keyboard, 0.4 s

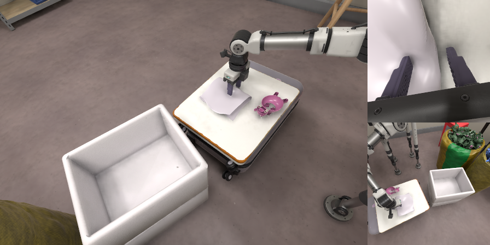R 153 636 600, 0 100 0, 70 0 72, 51. Camera 897, -9 82 56, 99 11 0

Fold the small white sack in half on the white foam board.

> r6 q1
